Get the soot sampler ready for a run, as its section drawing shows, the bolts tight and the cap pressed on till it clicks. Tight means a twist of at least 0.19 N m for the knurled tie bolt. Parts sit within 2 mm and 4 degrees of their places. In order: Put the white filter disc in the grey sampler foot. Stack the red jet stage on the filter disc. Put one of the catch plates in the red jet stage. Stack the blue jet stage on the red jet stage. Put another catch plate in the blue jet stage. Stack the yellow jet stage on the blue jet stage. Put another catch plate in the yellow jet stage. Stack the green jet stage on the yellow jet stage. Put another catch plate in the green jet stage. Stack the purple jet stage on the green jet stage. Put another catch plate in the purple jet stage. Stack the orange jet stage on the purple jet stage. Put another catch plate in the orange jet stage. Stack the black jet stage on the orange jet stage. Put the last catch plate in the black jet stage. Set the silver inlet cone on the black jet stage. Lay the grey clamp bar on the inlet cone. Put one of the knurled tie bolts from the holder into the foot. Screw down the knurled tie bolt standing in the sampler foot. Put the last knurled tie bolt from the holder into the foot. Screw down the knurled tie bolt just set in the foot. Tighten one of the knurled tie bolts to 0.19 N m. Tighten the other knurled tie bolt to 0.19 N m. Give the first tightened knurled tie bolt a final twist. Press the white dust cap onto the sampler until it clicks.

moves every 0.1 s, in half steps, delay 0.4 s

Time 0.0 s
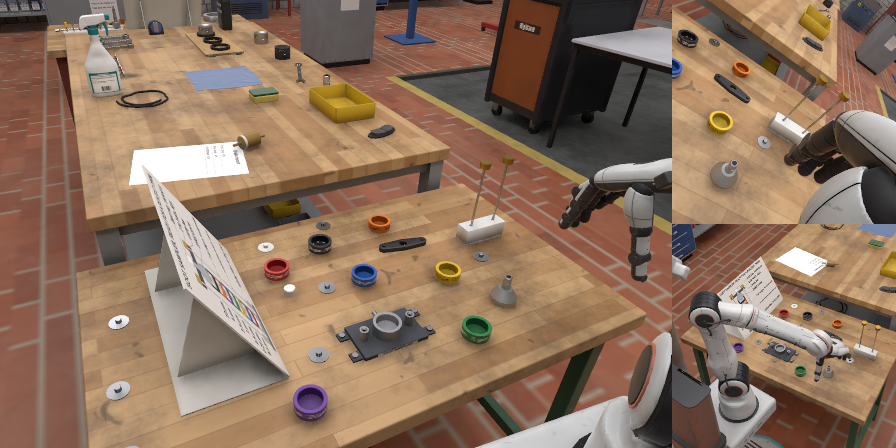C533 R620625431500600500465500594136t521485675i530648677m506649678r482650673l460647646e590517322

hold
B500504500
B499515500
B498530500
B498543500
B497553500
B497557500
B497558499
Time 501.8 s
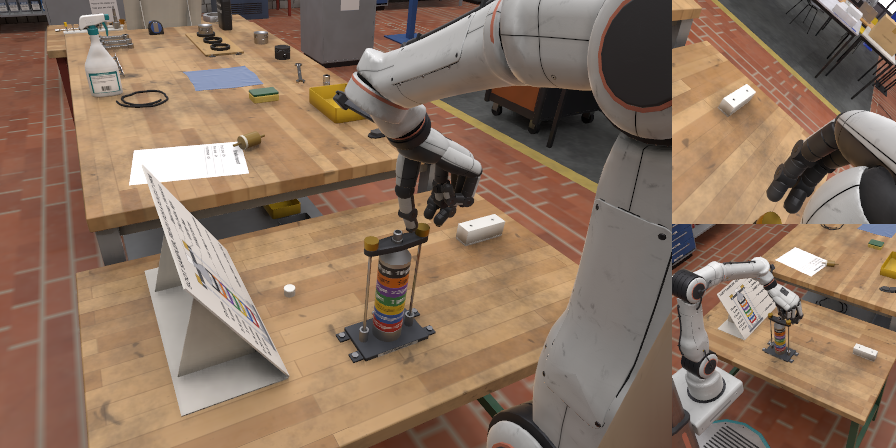C533 R539615436501600499580500560032t521540676i534593678m509593678r486557594l470555585e553516323

R503498496503462501500
R501498497503462501500
R502498499501462502500
R502498499501464502500
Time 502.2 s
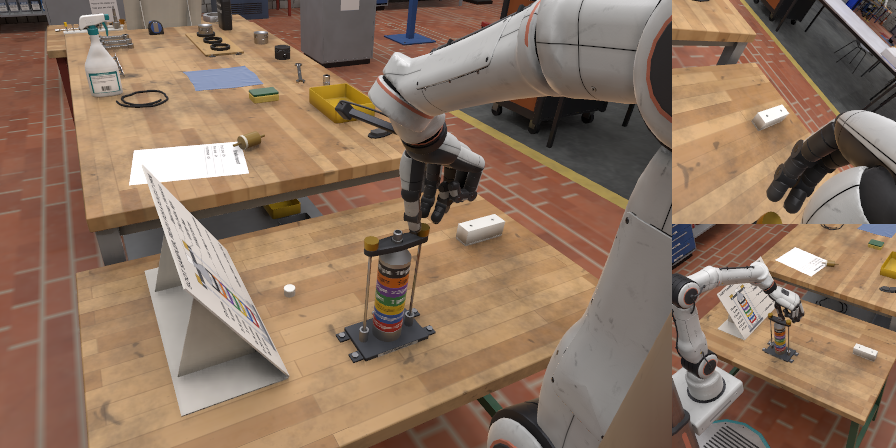C533 R539615436500600499559501581032t521540676i534593678m509593678r486557594l470555585e556516316

R503498496501462502500
R503498496501462502500
R502498499501462502500
R502500499500464500500
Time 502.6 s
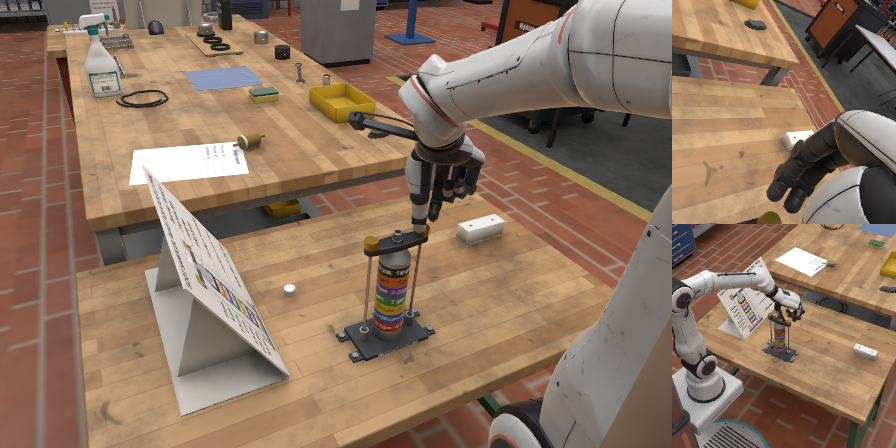C533 R539615435501600499533500594032t521540676i534593678m509593678r486557594l470555585e557516309

R502500499500464500500
R502500499499464503500
R502498499499462503500
R501498497499462503500
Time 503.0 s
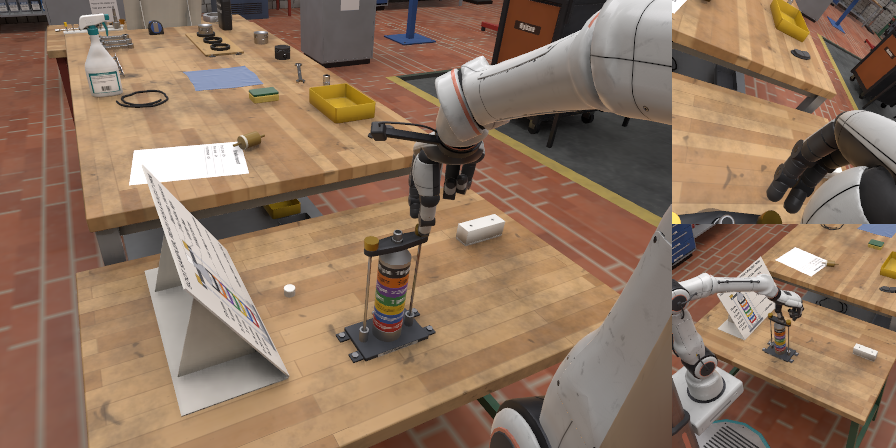C533 R540615434501600500505500600032t521540676i534593678m509593678r486557594l470555585e557516306

R501498497501462502500
R502500499501462502500
R500500500499462503500
R500500500497462504500
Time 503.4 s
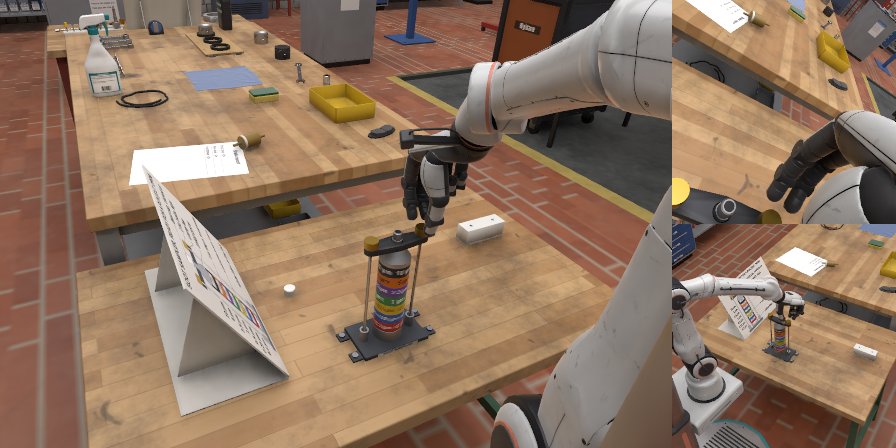C533 R540615434502600500477501597032t521540676i534593678m509593678r486557594l470555585e556516307

R502498499499462503500
R501500497499462503500
R499500498498462501500
R502500499498462501500
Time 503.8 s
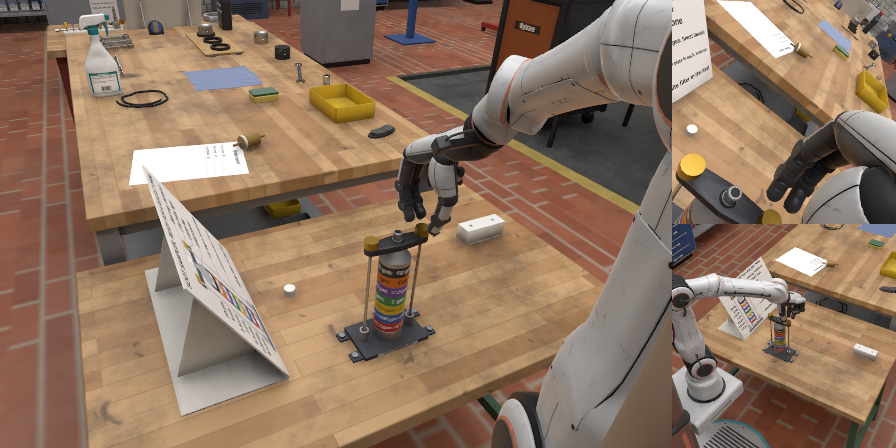C533 R541615434501600501450500586032t521540676i534593678m509593678r486557594l470555585e555516311

R502500499498462501500
R502500499496462502500
R501500497496462502500
R502502499498462501500
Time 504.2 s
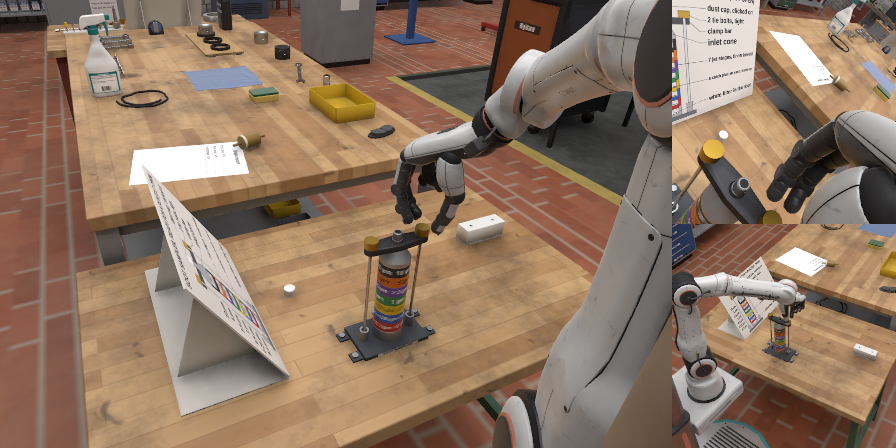C533 R541615433501600501427500568032t521540676i534593678m509593678r486557594l470555585e556516318

R502504499498460501500
R502506499497460499500
R502506499497462499500
R502506499498462501500
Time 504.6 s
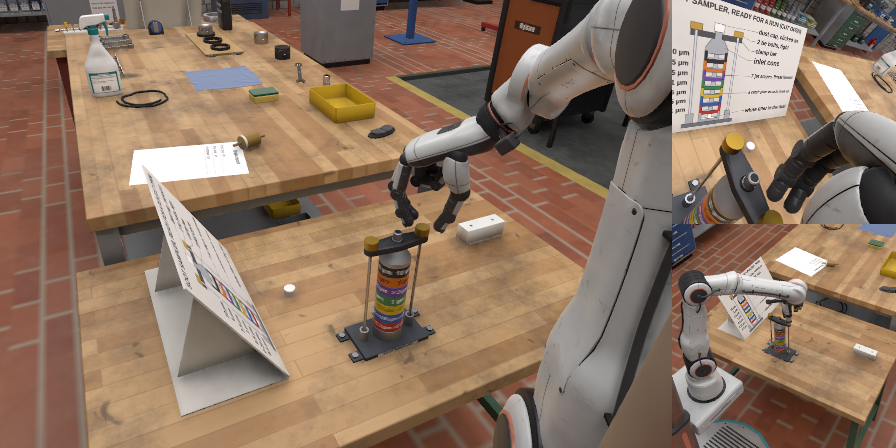C533 R542615433500600501411500545032t521540676i534593678m509593678r486557594l470555585e557516327

R502506499498462501500
R501504497497462499500
R499504498497462499500
R500506500497464499500
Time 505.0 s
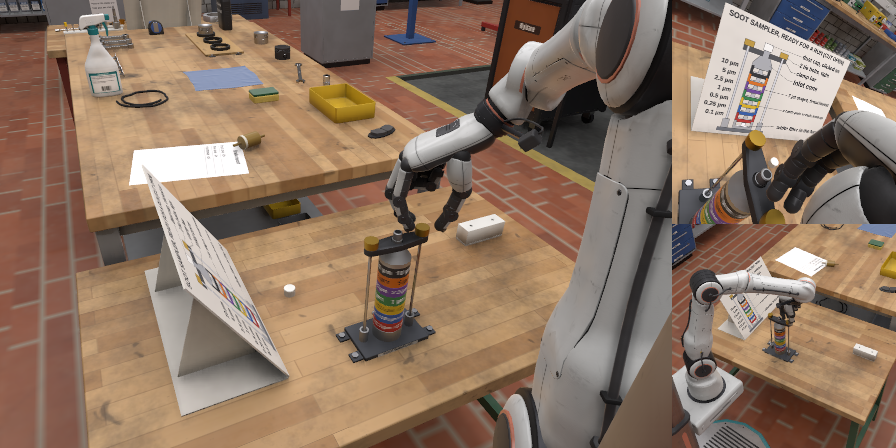C533 R543616434500600502401500516032t521540676i534593678m509593678r486557594l470555585e559518337

R502504499497470499500
R501502497497478499500
R501500497497490499500
R499500498
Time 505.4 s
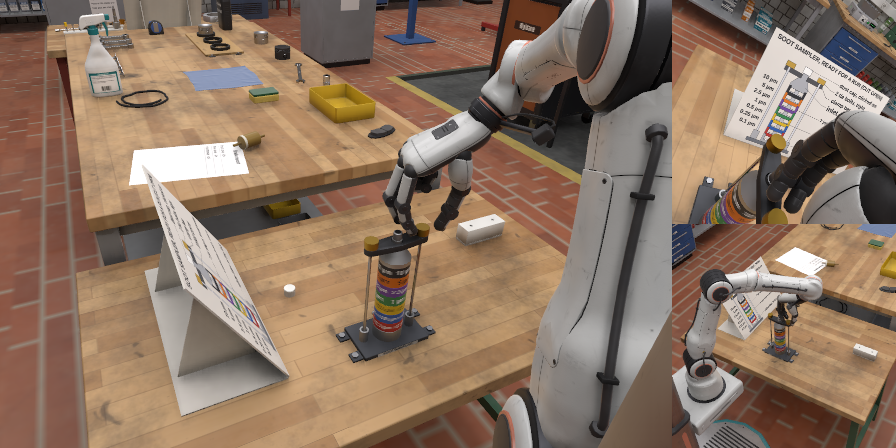C533 R543617434500600502401500487032t521540676i534593678m509593678r486557594l470555585e560521346

hold
R501500497500500500500
hold
Rt500502500i500498500m500497500
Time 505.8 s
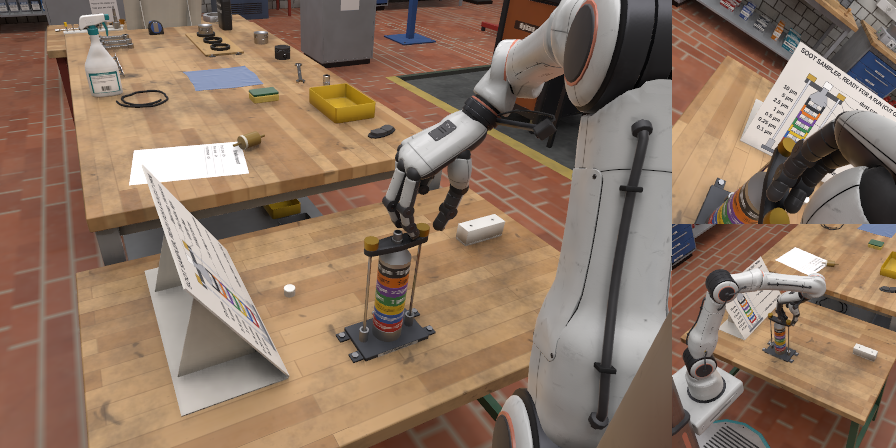C533 R543618434500600501403500474032t521540676i534593678m509593678r486557594l470555585e560523351

Rt500504500i500495500m500494500
hold
Rt500504500i500495500m500494500
Rt500504500i500495500m500499499
Ri500495500m500500499
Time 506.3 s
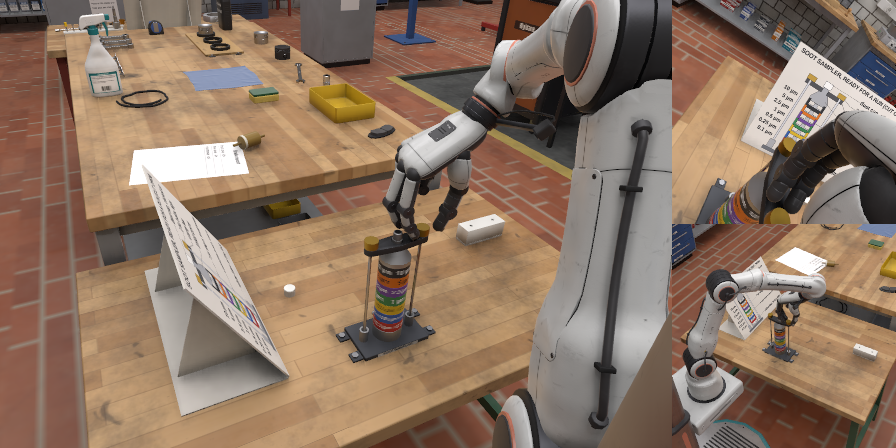C533 R543618434500600500403500474030t521541676i534592678m509592678r486557594l470555585e560523351

Rt500504500i500495500
Rt500501500i500495500
Rt500499500i500497500
Rt501509497i499496498m500494498r500500498l501501498
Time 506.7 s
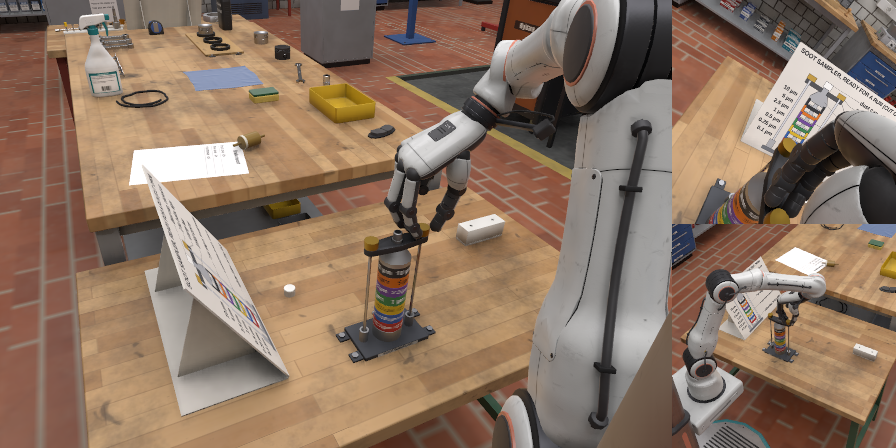C533 R543618434500600500403500474020t521546676i534585678m509589679r486557594l470555585e560523351

Rt502520494i498492496m499490496r500500496l501501496
Ri498491496r500500496
Rm499490496r500500496l501501496
Rt502518494i498491497r500500496l501501496
R500498500500508500500t502519494m500489496r500500496
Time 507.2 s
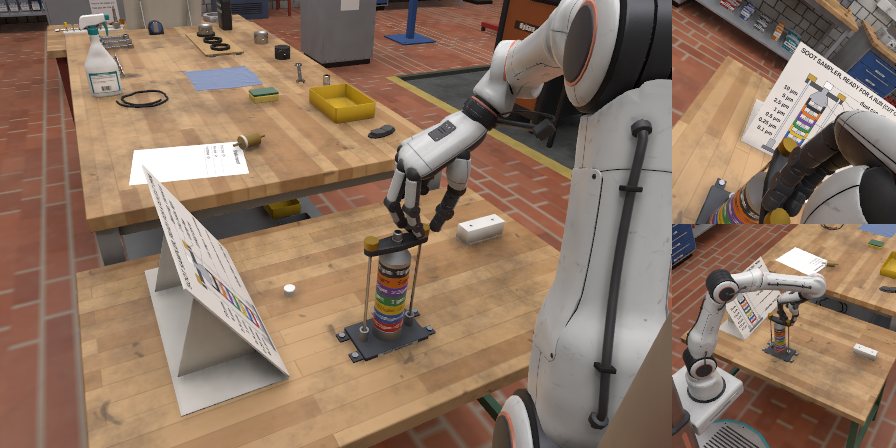C533 R543618434500600500403500474017t521547676i534582678m509589678r486557594l470555584e560523351

R500498500500516500500i498491497r500501496l500500497
R499498498500526500500t502521493i497490496m500488495r500501496l500500497
R499498498500534500500t502522493r499501496l500501497
R499498498503538501500t502524491i497488496m500486494r499501496l500501497
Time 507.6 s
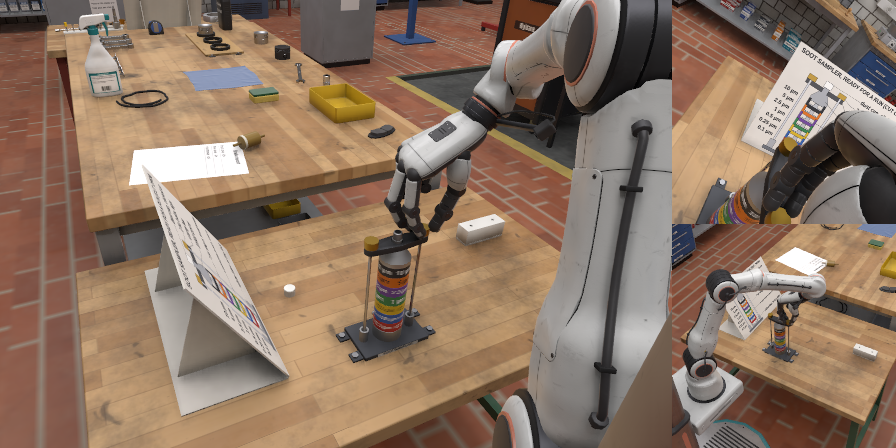C533 R543618434500600500403500474014t521549676i534581677m508588678r486557588l470557579e560523351

R500496500503538501500t502526491
R500498500503538501500r500502498l500501498
R500498500503536501500t502525491r500502498
R500498500502538499500
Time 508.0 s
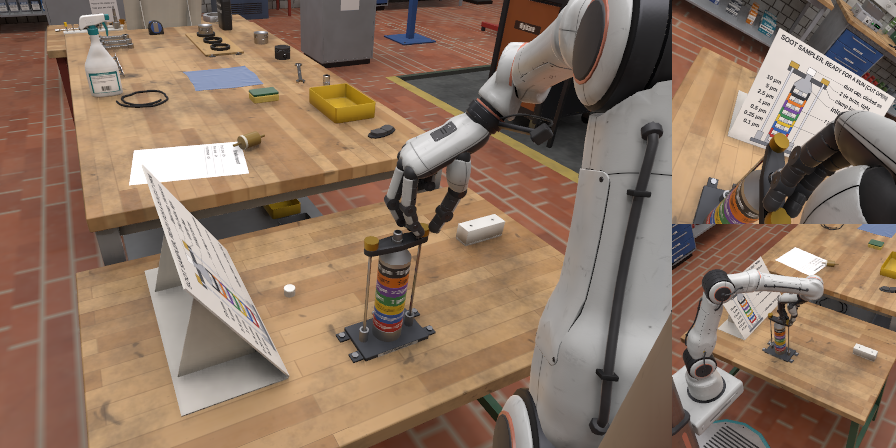C533 R543618434500600499400500492013t521549676i533581677m509588678r486558583l470557575e560521347

R500498500502538499500
R500498500503538501500
R500498500503536501500
R501498502502538499500
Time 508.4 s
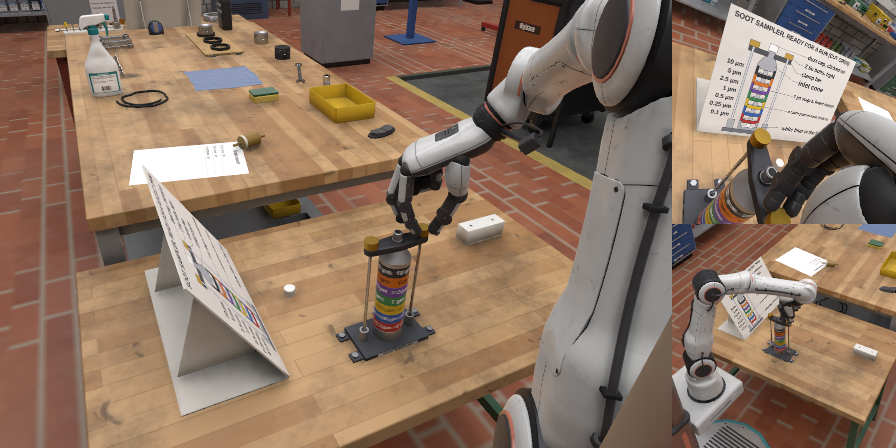C533 R542618433500600500402500521013t521550676i534580678m509588678r486560580l469559573e559519338

R501498502502538499500
R501498502502536499500
R501498502502536499500
R503498501504536498500
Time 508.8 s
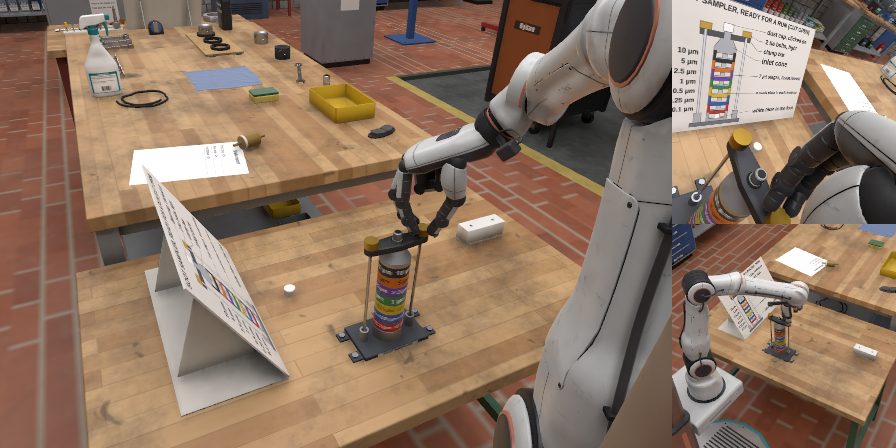C533 R542618433500600499412500547013t521550676i534580678m509588678r486560580l469559572e558517329

R503498501504538498500
R503498501502538499500
R504498503502536499500
R504498503502536499500
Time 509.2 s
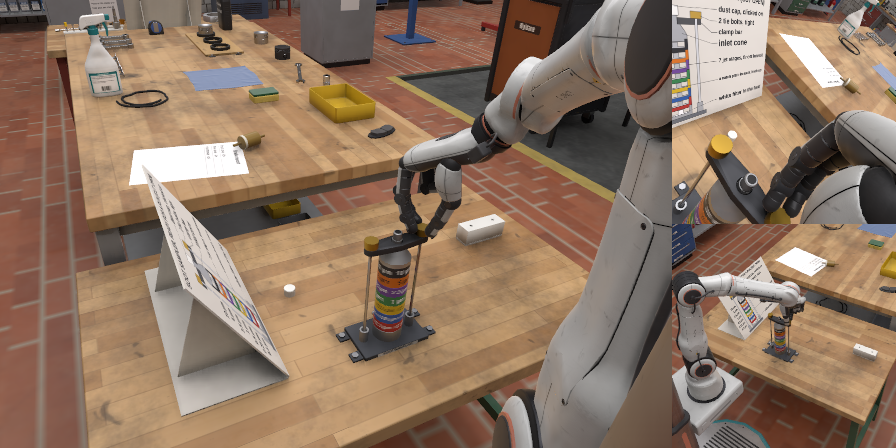C533 R541618433500600499429501570013t521550676i534580678m509588678r486560580l469559572e556516321

R504498503502536499500
R503498501501538497500
R503500501501538497500
R505500502501536497500
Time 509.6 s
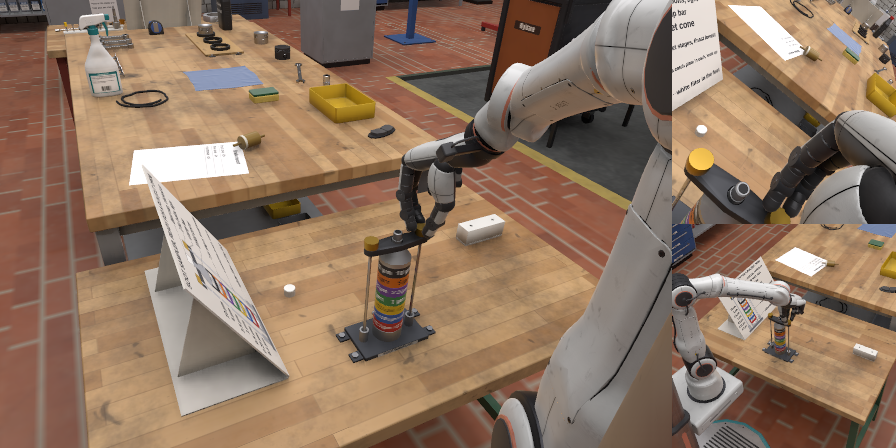C533 R540618433500600499452501588013t521550676i534580678m509588678r486560580l469559572e555516313

R505500502501536497500
R505500502501536497500
R505500502501534497500
R505500502501534497500
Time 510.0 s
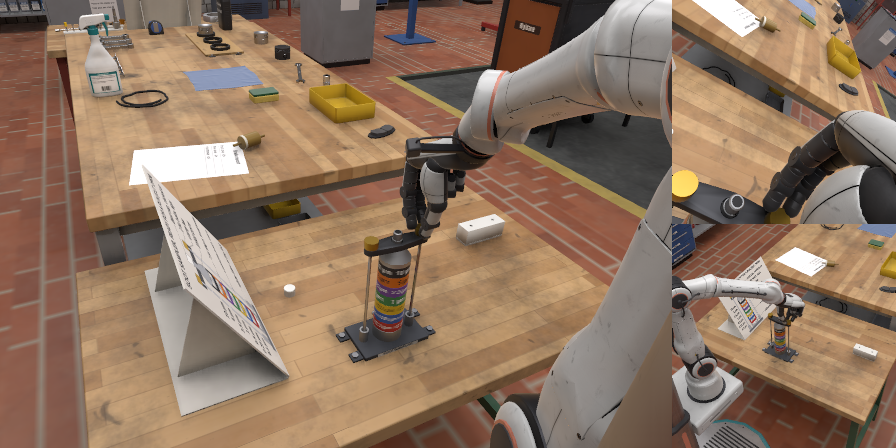C533 R539618434499600499478501598013t522550676i534580678m509588678r486560580l469559572e556516308

R505500502500536496500
R505500502498538496500
R507500501499538498500
R507500501501538497500
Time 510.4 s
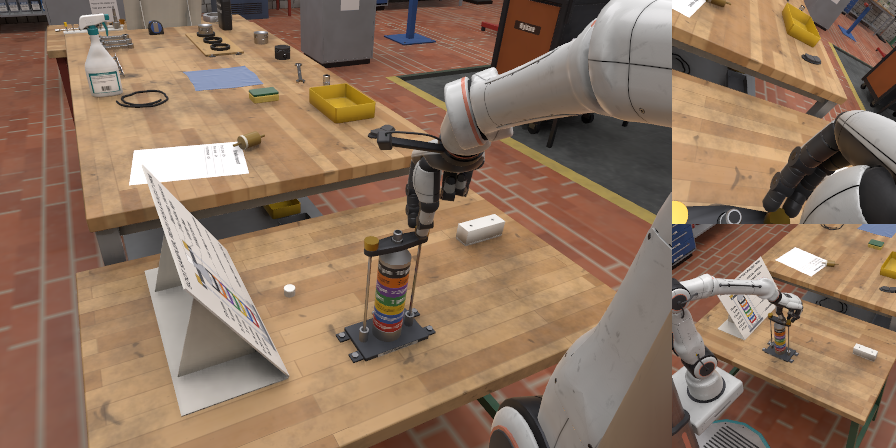C533 R539618434499600500505500600013t522550676i534580678m509588678r486560580l469559572e557516307

R507500501500538496500
R507500501498538496500
R507500501498538496500t500525491i498489496m499486494r499501499
R507500501498538496500
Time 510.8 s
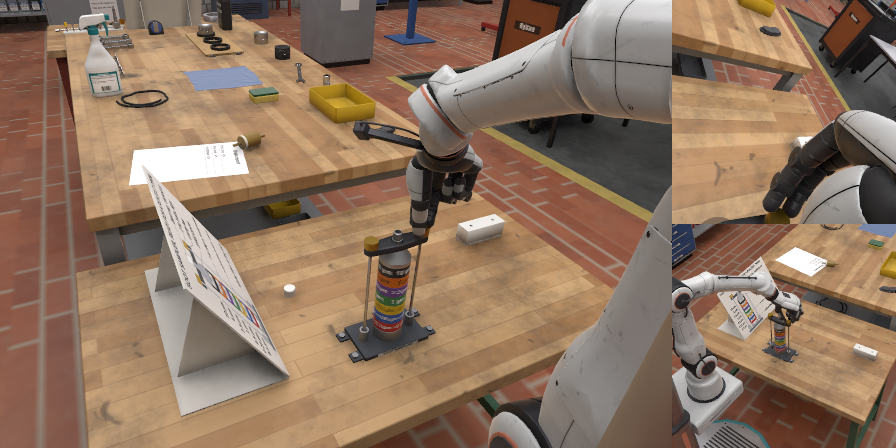C533 R539618435499600500533500594013t522550676i534580678m509588678r486560580l469559572e557516309

R507500501499538498500
R509500500499538498500
R508500498496538497500
R506500499496538497500
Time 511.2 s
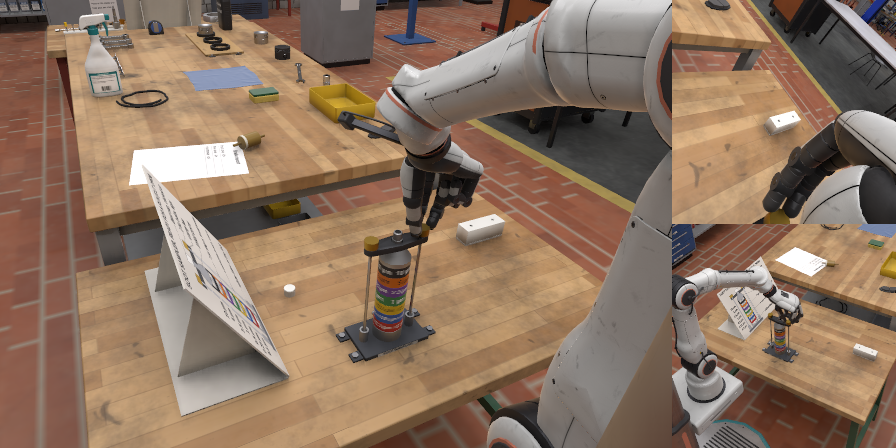C533 R539618436499600500558500581013t522549676i534580678m509587678r486560580l469559572e556516314

R508500498499538498500
R508500498499538498500
R508500498496538497500t501526490i498491496
R507502496496538497500
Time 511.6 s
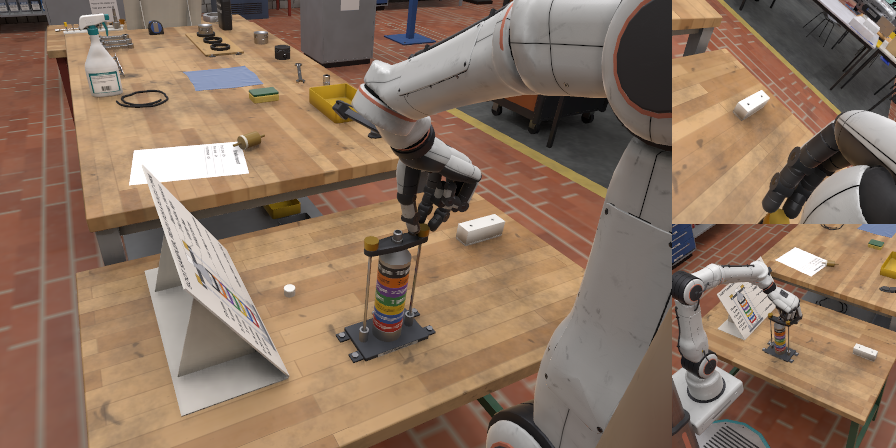C533 R539618436499600500579500562012t521549676i534579677m509587677r485561579l469559572e553516322

R507502496497538499500
R507502496497540499500i497493497
R507502496497538499500t500525491i497493498
R507502496497538499500t500519494i498496499m499490496r500501500
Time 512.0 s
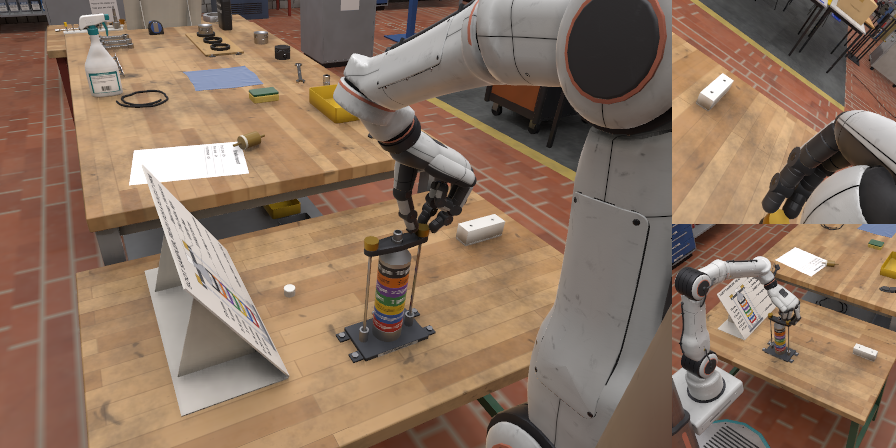C533 R539618437499600501593500537012t521549676i534579677m509587677r485561579l469559572e550517330

R507506496497538499500t500512496i500499500m499493497r500500501l501500501
R505508497496538497500t503507498i500498499m500495498r500500502l501499502
R504508495496538497500t504508498r500499502
R504508495497538499500t504509497i499498499m500494498l501499502
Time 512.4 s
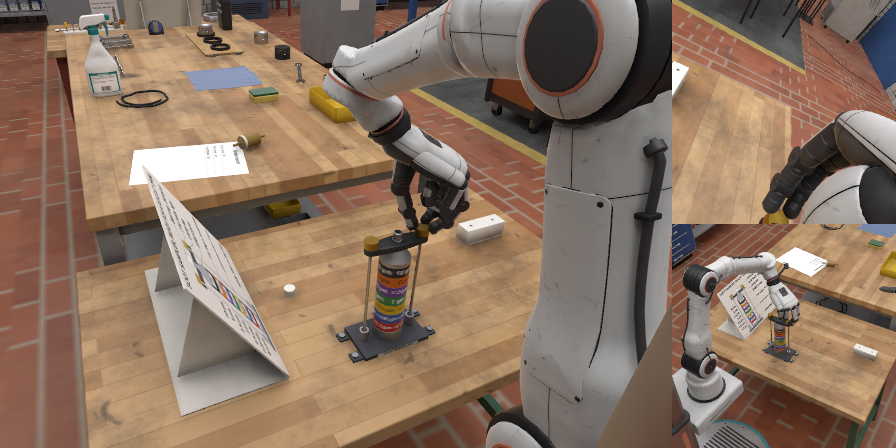C533 R539617438499600501600501509008t521552675i533577676m509586677r485561579l469559572e546519338

R505508497497538499500t504510497i499498499r500500501
R505510497497532499500t503511496i499497499m499493497
R505510497497524499500t504512496i499496499
R504510495497514499500t504513495m500492496r500500499l500501499
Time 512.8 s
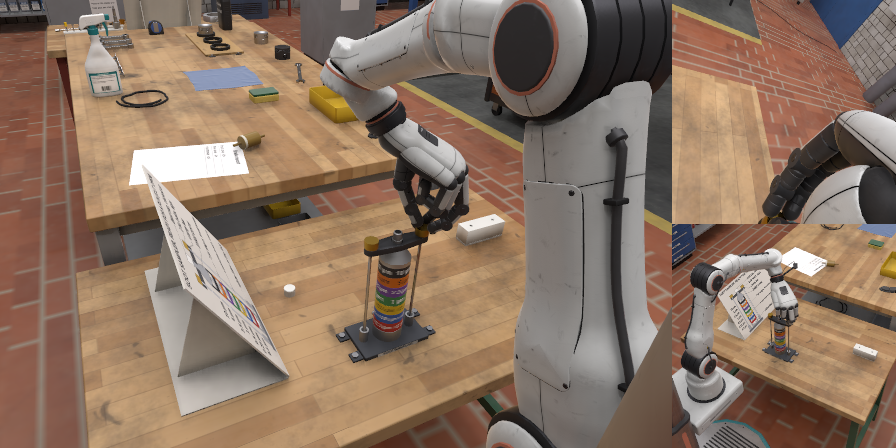C533 R540617438500600501598501481001t519557674i533575676m509585677r486560581l469558574e544522346

Rt504514495i499496498
Ri499495498r500501498
Rt505516494m500491496
Rl500500499
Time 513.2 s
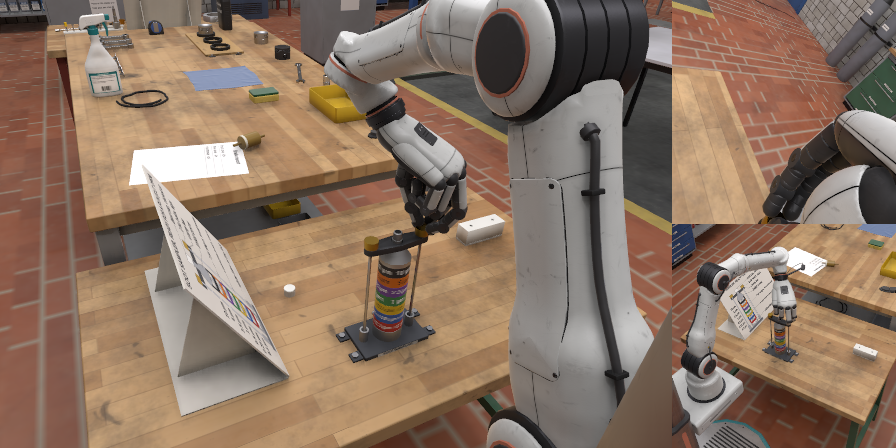C533 R541617438500600501591501459001t519557674i532575676m508585677r486560583l470558575e543524352

Rt504510496i499499499m500494497r500499501l501499501
Rt503497500i500508501m500501499r500498506l500499502
Rt502485503i501511501m500507501r500495508l501498506
Rt502482504i501513502m500508502r500498510l501498509
Rt502480504i501513502m500507502l501498508
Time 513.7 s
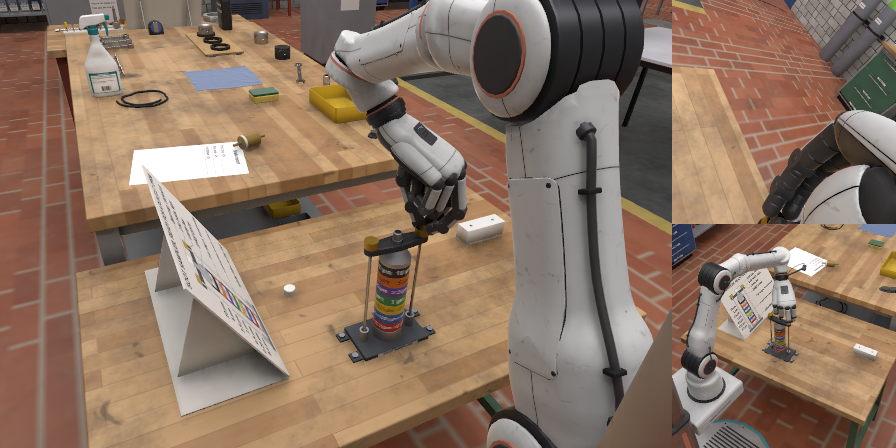C533 R541617438500600501590501456001t519557674i533574676m509585677r486561581l469559573e543524352

Rt503479504i500508501r500501505
Rt503478505
R497510499t503479504
Rt499500500
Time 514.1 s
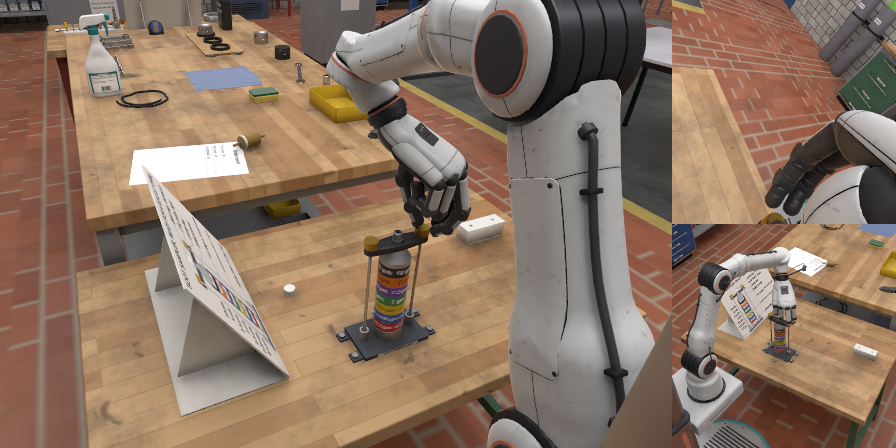C533 R542617438500600501590501456014t520554673i533587677m509591678r486557591l470556581e543524352

Rt499507499
Rt499509498
Rt500506499
hold
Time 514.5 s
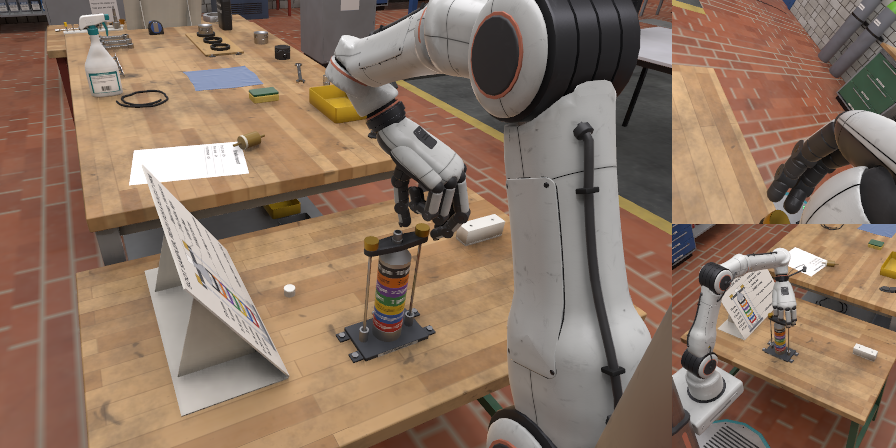C533 R541618438500600500590500456041t523530678i533593678m509593678r486557594l470555584e542525353

R502500499
R499502498
R499506498
R499506498
hold
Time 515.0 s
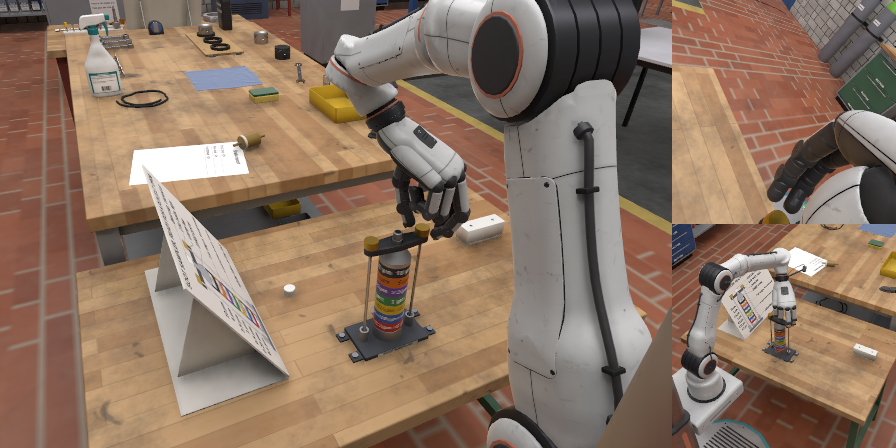C533 R541618438500600500590500456031t522540676i533593678m509593678r486557594l470555584e542525353

hold
Ri500499500m500498500
Rt499504500i500496500m500494500
hold
